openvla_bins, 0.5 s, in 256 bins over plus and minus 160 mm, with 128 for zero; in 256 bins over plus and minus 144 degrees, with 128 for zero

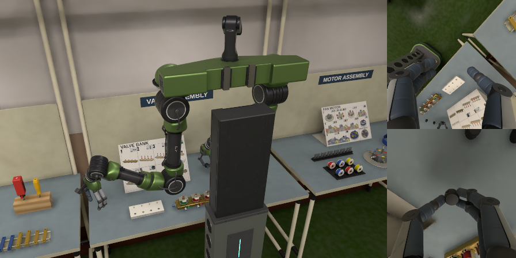R 87 238 2117, 1 87 50, 92 18 -34, 18, tips 0 -19 144, 12 18 147, -12 14 146. L -441 330 1432, 0 88 48, -79 -29 54, 60, tips 0 39 145, 12 -38 146, -12 -38 147. Base. Camera 2111, 0 -88 -48

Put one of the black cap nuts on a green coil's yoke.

101 145 56 131 100 113 6 128 130 127 128 126 128 128 126 127 128 128 128 128 128 128 122 128 128 128 128 128 128 128 128 128 128 128 128
